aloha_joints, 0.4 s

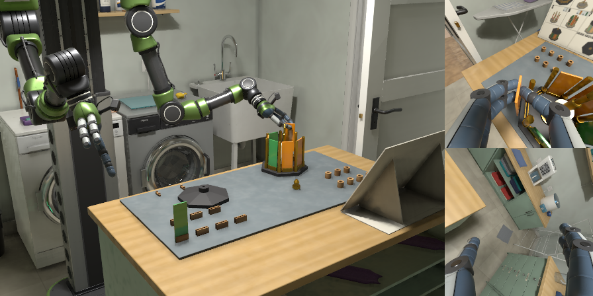R joints 2 51 73 15 -107 23, 845 -224 1214, 80 -4 -59, 53 -41 74, 126, tips 0 -75 146, 12 74 147, -12 74 147. L joints 72 9 99 56 -85 45, 390 715 1017, 55 59 -59, 68 -72 -8, 0, tips 0 8 144, 12 -7 146, -12 -7 146. Torso joints 707. Base. Camera 1840 -537 1573, -80 51 -32, 54 84 -2
[1.256, 0.158, 1.726, 0.981, -1.480, 0.792, 0.00, 0.000, 0.008, 0.144, 0.012, -0.007, 0.146, -0.012, -0.007, 0.146, 0.039, 0.884, 1.278, 0.262, -1.869, 0.401, 1.00, 0.000, -0.075, 0.146, 0.012, 0.074, 0.147, -0.012, 0.074, 0.147, 0.707, 0.000, 0.000, 0.000]

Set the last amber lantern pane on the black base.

[1.251, 0.146, 1.724, 0.995, -1.471, 0.780, 0.00, 0.000, -0.010, 0.135, 0.012, 0.008, 0.139, -0.012, 0.008, 0.139, 0.039, 0.884, 1.278, 0.261, -1.869, 0.401, 1.00, 0.000, -0.075, 0.146, 0.012, 0.074, 0.147, -0.012, 0.074, 0.147, 0.707, 0.000, 0.000, 0.000]
